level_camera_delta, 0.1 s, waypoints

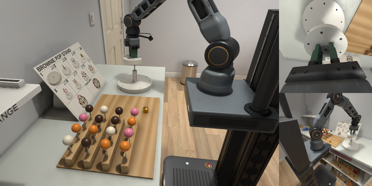R -40 332 1007, -1 100 0, 26 0 -97, 23. Base. Camera 539, -1 50 86, 100 1 0

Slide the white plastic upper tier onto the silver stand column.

R504510509501501501477 B500500500
